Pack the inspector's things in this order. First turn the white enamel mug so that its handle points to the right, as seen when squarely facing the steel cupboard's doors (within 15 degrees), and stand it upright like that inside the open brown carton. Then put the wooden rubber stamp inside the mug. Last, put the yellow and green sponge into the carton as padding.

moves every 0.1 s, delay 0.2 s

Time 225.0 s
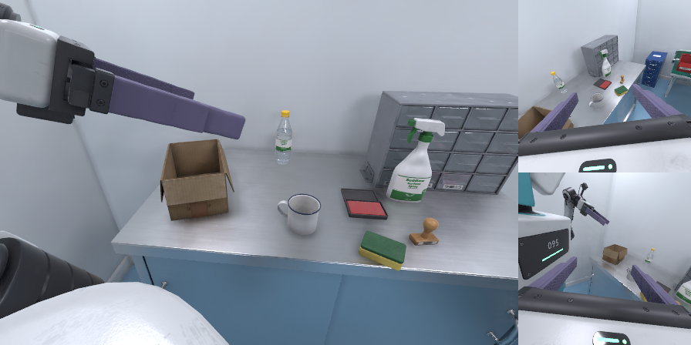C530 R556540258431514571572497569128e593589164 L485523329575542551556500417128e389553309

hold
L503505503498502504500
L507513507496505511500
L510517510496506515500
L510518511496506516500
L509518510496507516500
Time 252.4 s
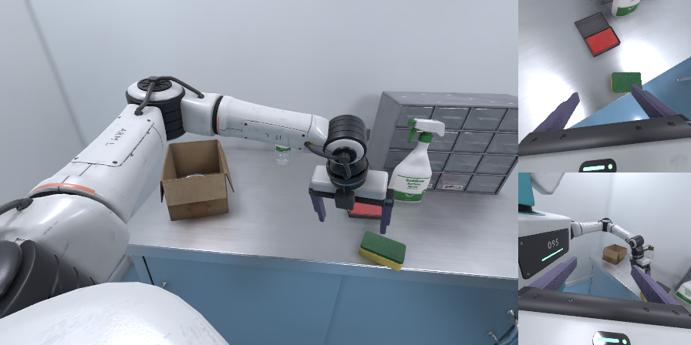C530 R555540258432514571572497569128e593589164 L559600359532591528586484452122e466529351

L526504487500504498500
L514502493
L504501498500501500500
hold
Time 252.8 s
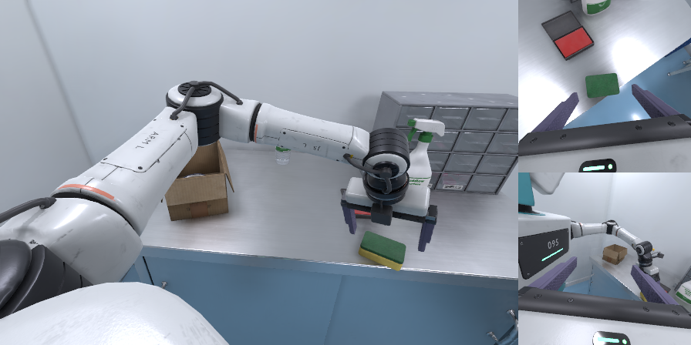C530 R555540258431514571572497569128e593589164 L573603352536590524582482445126e476531350

hold
hold
hold
L500511506504499506500
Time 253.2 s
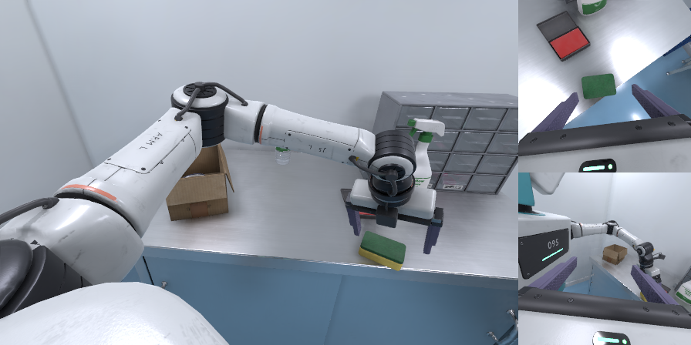C530 R556540258431514571572497570128e593589164 L573603352536590524582482445126e476531350

L501522511508498511493
L504528512508498510500e531503490
L505528512505499507489
L504524510
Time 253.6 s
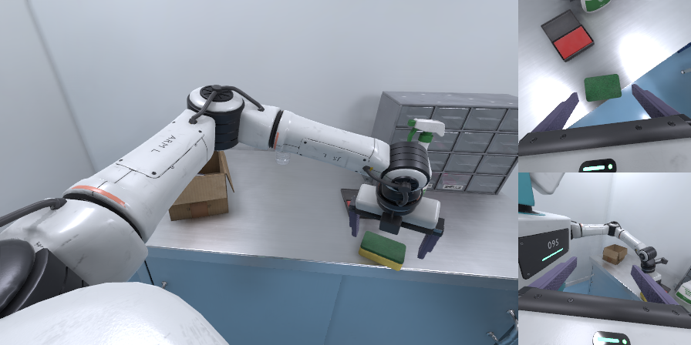C530 R555540258431514571572497570128e593589164 L574609355526591531584495446125e482531348

L504519507501500500500
L503510504
L501502501
L500499500500500500500
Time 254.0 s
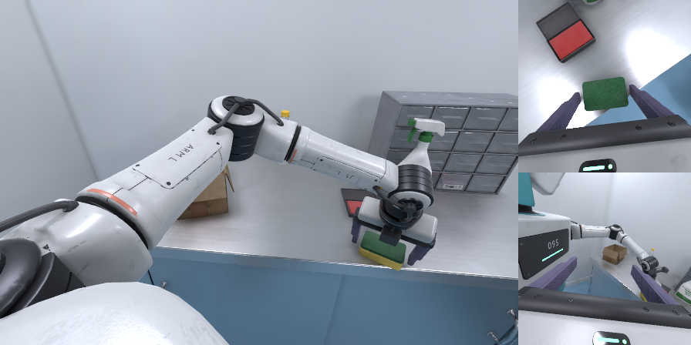C530 R556540258431514571572497569128e593589164 L576619359522591534584500446115e490535346

hold
hold
L500500500500500500466
hold
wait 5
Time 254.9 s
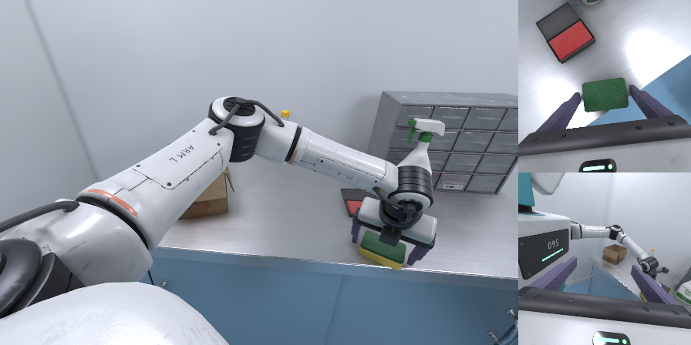C530 R556540258431514571572497570128e593589164 L576619359522591534584500446113e490535346

hold
L500499500
L500488500
L497476502500499500500
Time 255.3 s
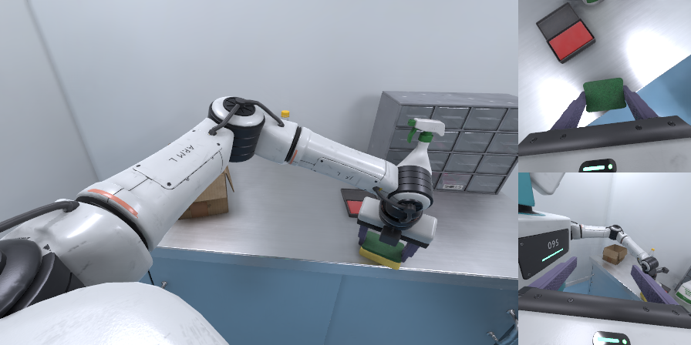C530 R556540258431514571572497570128e593589164 L576618359522591534584500446082e490535346

L484471509500497500500
L471472516500495500500
L463475522500493500500
L459478524500492500500
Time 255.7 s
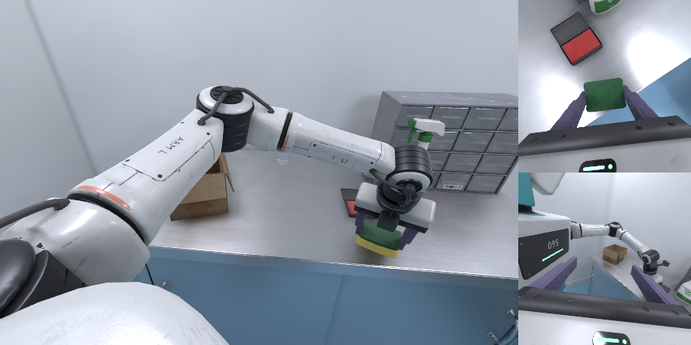C530 R556540258431514571572497570128e593589164 L569607363521591535586500450082e482530348

L457480525500492500500e462491506
L457481525500492501500e462493504
L457481524499492501500e464495502
L457482524499492501500
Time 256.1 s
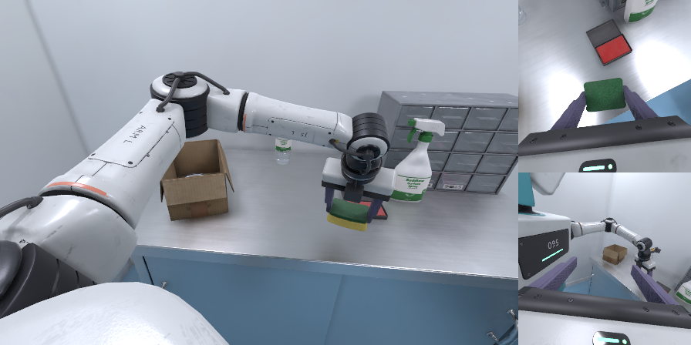C530 R556540258431514571572497570128e593589164 L551598373517591538592500460082e465527351

L457482525500492501500
L457483525500492501500
L457483525500492500500
L456483525500492500500
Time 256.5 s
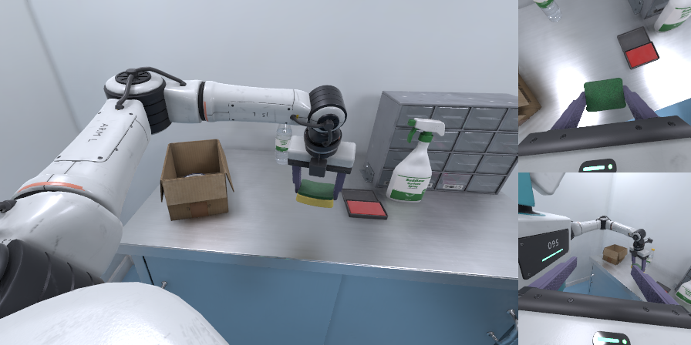C530 R556540258431514571572497570128e593589164 L532590384512591539596500471082e449527351

L456483525501492501500
L457484525501492501500
L457484525500492501500e476503493
L456484526500492500500e478503493
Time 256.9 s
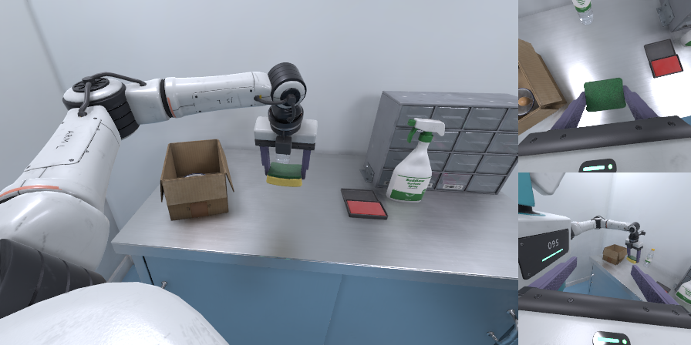C530 R556540258431514571572497570128e593589164 L513582395507591540598500483082e436529349

L456486525500492500500
L456488525500492501500
L455488526500491501500
L455490526501491501500
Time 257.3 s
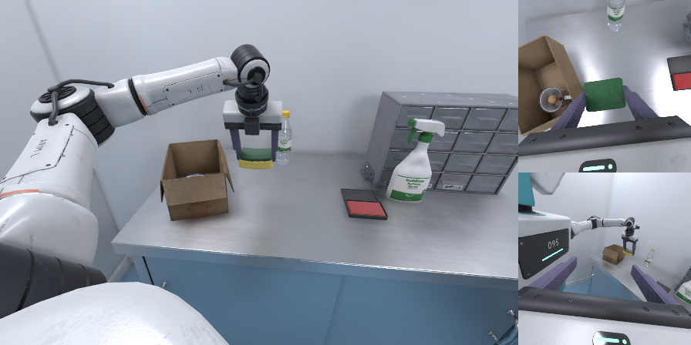C530 R556540258431514571572497570128e593589164 L493576406503592540600500494082e427532346

L455493526501492500500
L454495526500492500500
L454499526500491501500
L455503525501491501500
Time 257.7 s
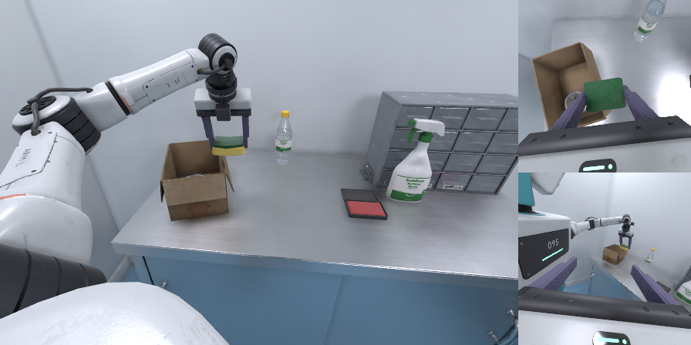C530 R556540258431514571572497570128e593589164 L476573416498592540600499506082e422534344

L456507524501492500500
L458508524501492500500
L466507520500493501500
L475505514500495501500
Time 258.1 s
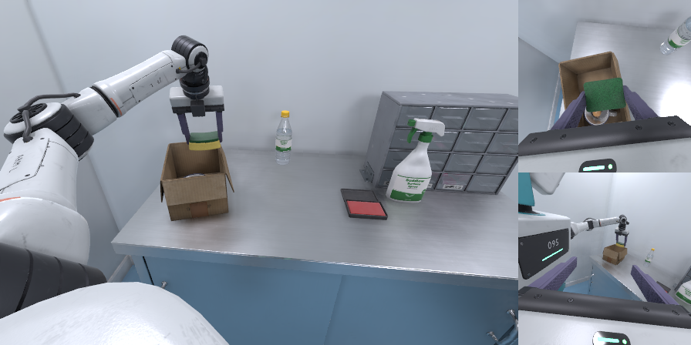C530 R556540258431514571572497570128e593589164 L456575427493592540598499518082e419537342

L487502507
L495500503
L500500501
L501500500501500500500
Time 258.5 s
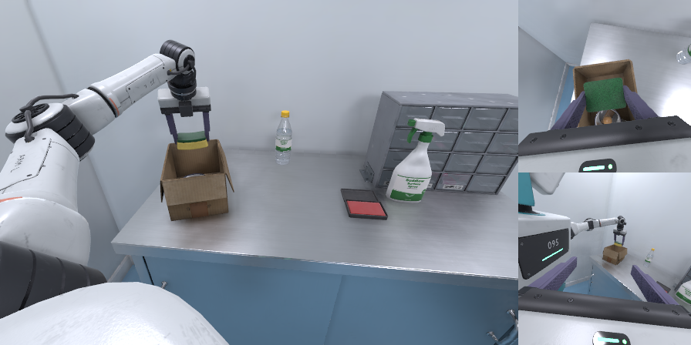C530 R556540258431514571572497570128e593589164 L447577432490592539597500524082e420537343

hold
hold
L500516500
L500533500
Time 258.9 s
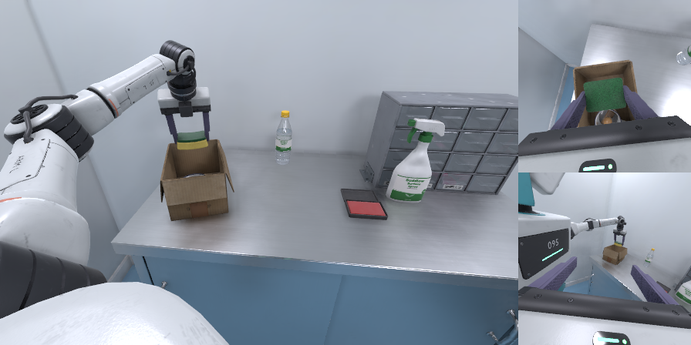C530 R556540258431514571572497570128e593589164 L447577432490591540597500524082e419537342

L500545500
L500549500
L500550500
L500546500
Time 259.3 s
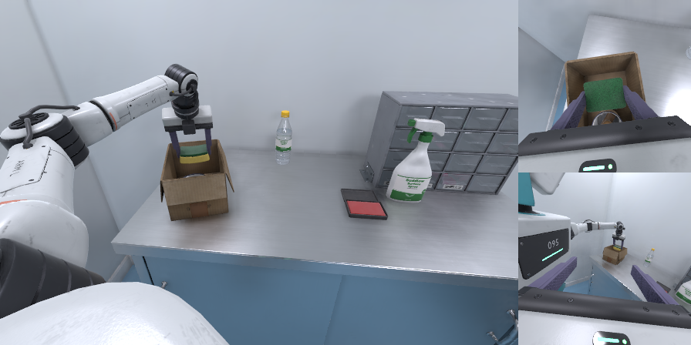C530 R556540258431514571572497570128e593589164 L447595432490591540597500524082e416541341

L500540499
L500533499
L500524500
L500517500
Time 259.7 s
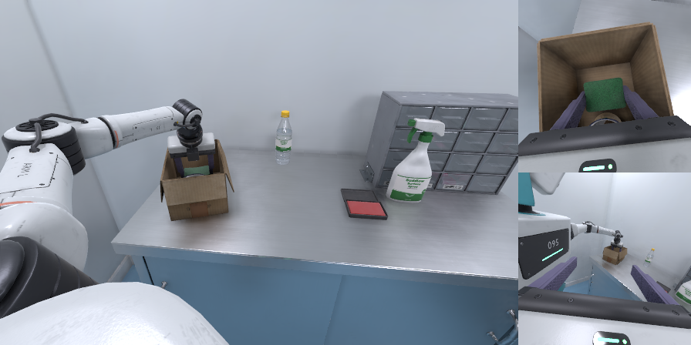C530 R556540258431514571572497570128e593589164 L447613432490591540597500524082e416543341

L501509500
L500504500500500500520
hold
hold
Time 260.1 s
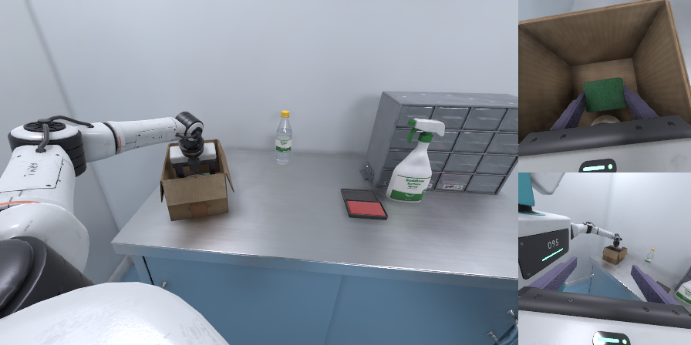C530 R556540258431514571572497570128e593589164 L447617432490591540597500524082e417543341

hold
hold
hold
hold
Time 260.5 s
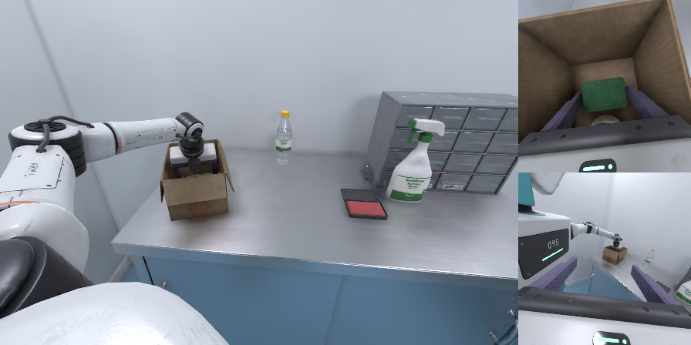C530 R556540258431514571572497570128e593589164 L447618432490591539597500524102e417543341

hold
L500487500
L499472500
L500461500
L500456499
L500454500500500500500
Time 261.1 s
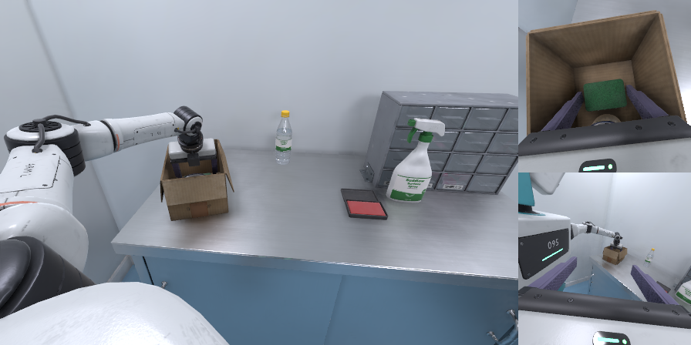C530 R556540258431514571572497570128e593589164 L446610432490591540597500524102e416542340

L501453500501500499500
L502453500503501497500
L502454496504501496503
L501461484503501496500
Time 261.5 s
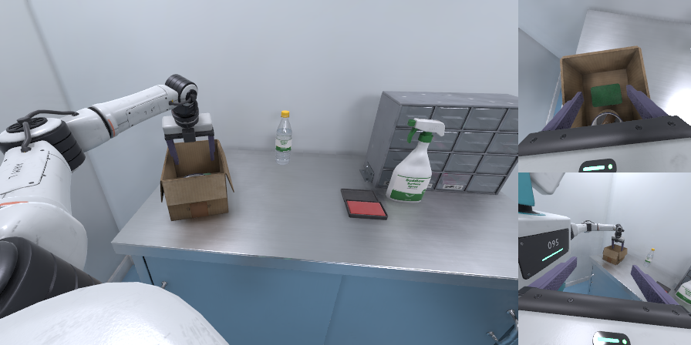C530 R556540258431514571572497570128e593589164 L447589432492591541597498524102e415541340

L503469470502500498506
L503478463500500499500
L503484462498500500500
L502489467
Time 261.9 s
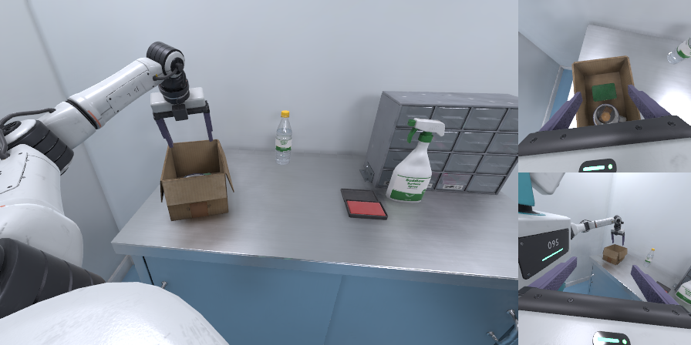C530 R556540258431514571572497570128e593589164 L448573423497589545597492522108e409543336

L502492475498500500500
L501496486
L501500496499500500503
hold
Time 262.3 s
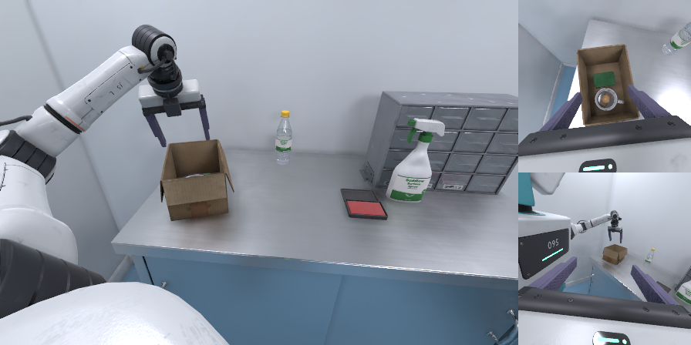C530 R556540258431514571572497570128e593589164 L449568410497590544597492522108e406545333

hold
hold
hold
hold
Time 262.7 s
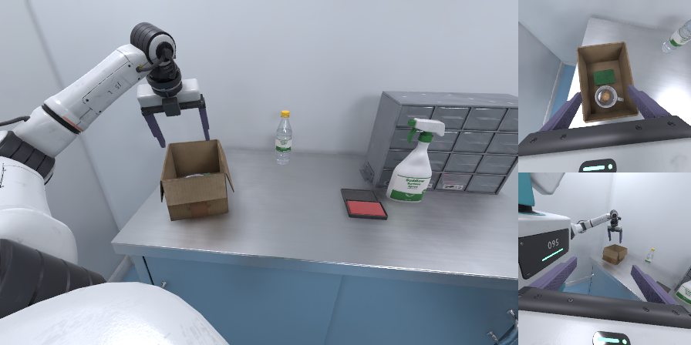C530 R556540258431514571572497570128e593589164 L449568410497590543597493522111e406545333

hold
hold
hold
hold
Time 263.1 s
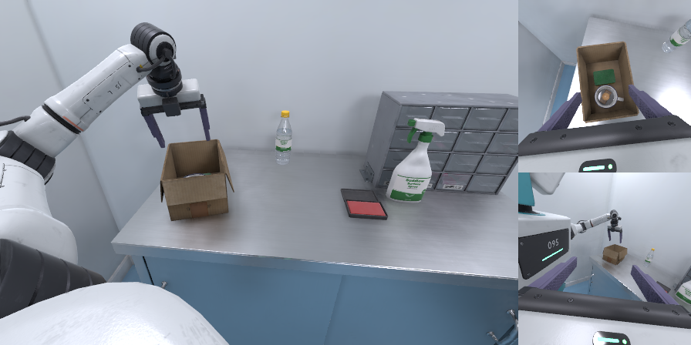C530 R556540258431514571572497570128e593589164 L449568410497590543597493522111e406545333

hold
hold
hold
hold
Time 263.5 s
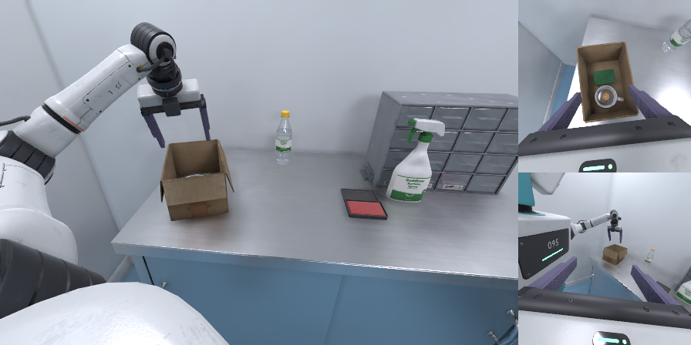C530 R556540258431514571572497570128e593589164 L449568410497590543597493522111e407545333

done
